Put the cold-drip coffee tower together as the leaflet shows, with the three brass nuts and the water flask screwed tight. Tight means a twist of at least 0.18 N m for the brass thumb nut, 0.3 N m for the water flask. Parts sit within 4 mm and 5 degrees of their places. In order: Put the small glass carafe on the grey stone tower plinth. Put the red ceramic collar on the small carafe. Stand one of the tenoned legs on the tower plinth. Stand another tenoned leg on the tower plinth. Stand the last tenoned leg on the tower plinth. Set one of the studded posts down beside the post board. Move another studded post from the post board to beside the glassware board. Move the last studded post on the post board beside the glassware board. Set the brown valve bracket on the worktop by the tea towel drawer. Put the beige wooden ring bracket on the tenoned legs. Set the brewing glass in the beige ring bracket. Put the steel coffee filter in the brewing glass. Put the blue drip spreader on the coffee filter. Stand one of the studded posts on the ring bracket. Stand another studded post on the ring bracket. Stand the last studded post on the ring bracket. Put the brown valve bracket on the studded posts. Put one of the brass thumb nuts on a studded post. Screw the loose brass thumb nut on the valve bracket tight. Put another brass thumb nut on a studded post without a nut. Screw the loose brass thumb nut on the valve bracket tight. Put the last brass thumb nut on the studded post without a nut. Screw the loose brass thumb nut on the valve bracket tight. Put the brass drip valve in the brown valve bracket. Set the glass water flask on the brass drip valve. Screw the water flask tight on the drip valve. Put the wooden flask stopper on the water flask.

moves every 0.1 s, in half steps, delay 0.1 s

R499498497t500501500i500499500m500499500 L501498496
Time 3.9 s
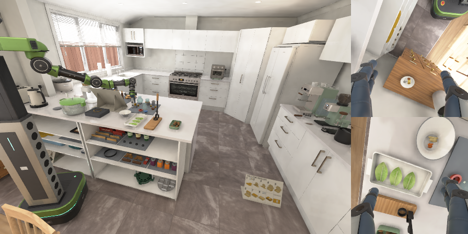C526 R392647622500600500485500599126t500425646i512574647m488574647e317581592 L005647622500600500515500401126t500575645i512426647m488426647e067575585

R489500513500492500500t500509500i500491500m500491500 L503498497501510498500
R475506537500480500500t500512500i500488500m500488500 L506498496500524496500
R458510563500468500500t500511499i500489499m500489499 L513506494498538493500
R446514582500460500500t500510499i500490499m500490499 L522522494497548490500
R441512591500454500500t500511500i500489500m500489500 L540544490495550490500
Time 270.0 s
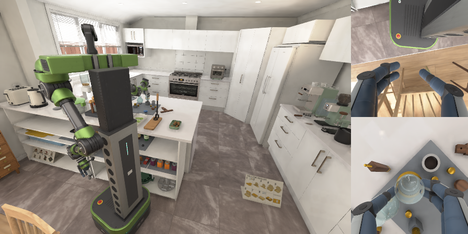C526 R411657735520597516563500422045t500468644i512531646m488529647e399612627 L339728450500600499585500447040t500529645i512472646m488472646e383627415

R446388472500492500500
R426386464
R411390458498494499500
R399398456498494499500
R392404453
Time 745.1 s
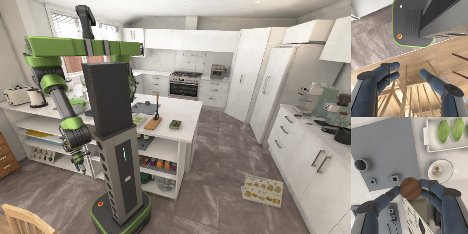C526 R378627679500600500470500405036t500474644i512527647m488527646e388617590 L338708444500600499577500436040t500529645i512472646m488472646e377607404

R380416466497486501500
R379416463499486502500
R380414461500486500500
R378414460500486500500
R378414460500486500500
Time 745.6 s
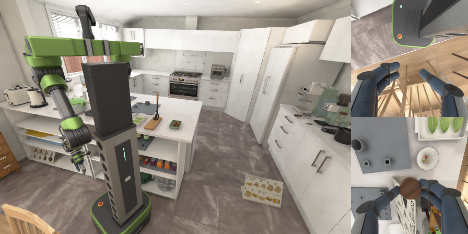C526 R355611673500600500479500402036t500474644i512527647m488528646e376611594 L338708444500600499577500436040t500529645i512472646m488472646e377607404

R378416460499486502500t500528489
R380418461499486502500
R379420463499486502500
R377422462500488500500
R377424462500488500500
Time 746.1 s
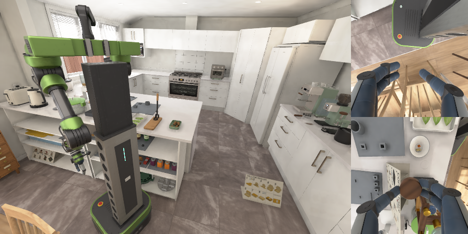C526 R331595666500600500488500401036t500474644i512527647m488527646e361601597 L337708444500600499577500436040t500529645i512472646m488472646e377607404

R376426460500486500500
R374428459499486502500
R373430456499486502500
R371434456499484502500
R371438456500484500500
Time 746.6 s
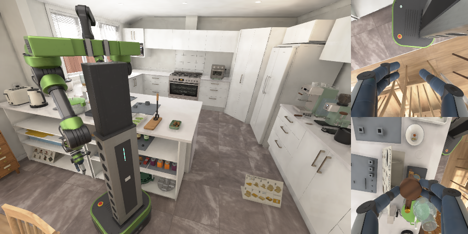C526 R306581659500600499497499400036t500474644i512527647m488527646e345587597 L337708444500600499577500436040t500529645i512472646m488472646e377607404

R371450457502482501500
R377466458502480501500
R401490467501480503500
R432510475499482502500
R462518487499488502500
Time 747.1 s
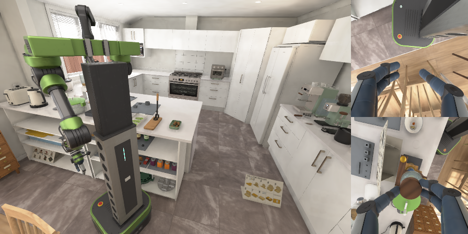C526 R282573652500600499509499400036t500474644i512527647m488527646e332574593 L337708444500600499577500436040t500529645i512472646m488472646e377607404

R480516492499492502500
R491510494
R497506497502496501500
hold
hold
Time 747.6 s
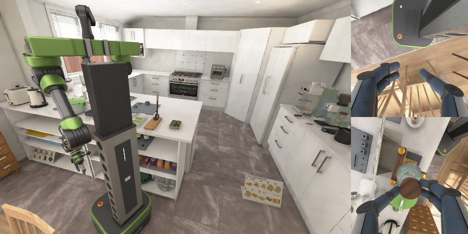C526 R276576650500600499515499401036t500474644i512527647m488527646e331574591 L337708444500600499577500436040t500529645i512472646m488472646e377607404

R503500497
hold
hold
hold
hold
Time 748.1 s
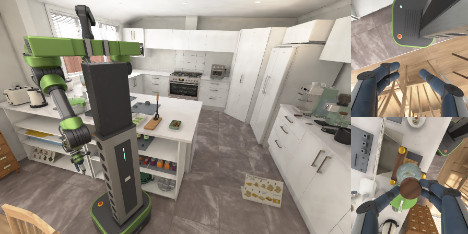C526 R276576650500600500516500401036t500474644i512527647m488527646e331575591 L337708444500600500577500436040t500529645i512472646m488472646e377607404

hold
hold
R504498500
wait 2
R504508501498500499500
R503516503497500497500
R503522503
R501520503
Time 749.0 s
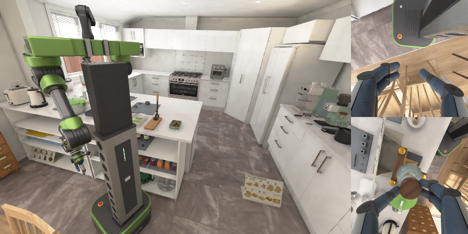C526 R277577650500600499516499401036t500474644i512527647m488527646e331575591 L337708444500600500577500436040t500529645i512472646m488472646e377607404

R502520501t500527490i500473489m500473490
R503518499
hold
hold
hold
